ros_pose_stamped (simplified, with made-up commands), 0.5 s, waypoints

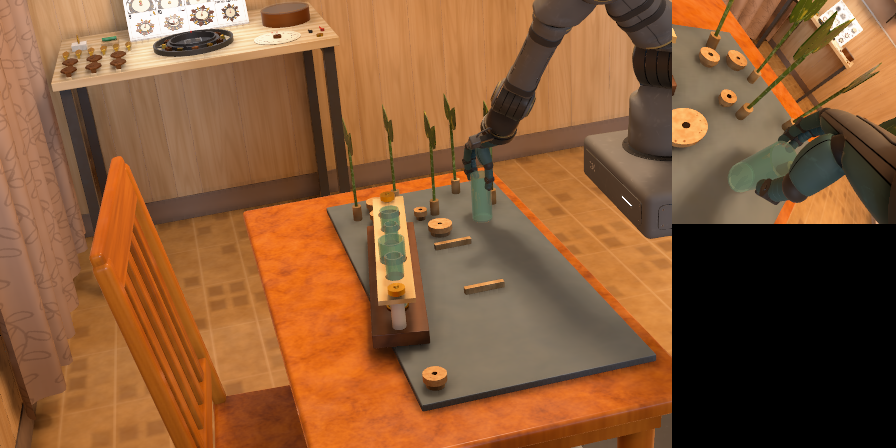R 352 -169 96, 0 0 -100, 28 -96 0, 47, tips 13 11 104, 17 71 106, 3 70 105. Base. Camera 752 1483 845, -6 -90 -43, -99 12 -11
pose: {position: {x: 0.3519, y: -0.1694, z: 0.0963}, orientation: {x: -0.990, y: -0.139, z: 0.000, w: 0.001}}
gripper: {position: 0.0469}
thumb: {thumb_x: 0.0130, thumb_y: 0.0111, thumb_z: 0.1045}
index: {index_x: 0.0173, index_y: 0.0710, index_z: 0.1058}
middle: {middle_x: 0.0034, middle_y: 0.0702, middle_z: 0.1054}
base: {forward: 0.0000, left: 0.0000, turn_left: 0.000}

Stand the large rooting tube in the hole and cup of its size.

pose: {position: {x: 0.3518, y: -0.1690, z: 0.0928}, orientation: {x: -0.990, y: -0.139, z: -0.001, w: 0.001}}
gripper: {position: 0.0471}
index: {index_x: 0.0173, index_y: 0.0699, index_z: 0.1058}
middle: {middle_x: 0.0033, middle_y: 0.0679, middle_z: 0.1052}
base: {forward: 0.0005, left: 0.0005, turn_left: 0.000}
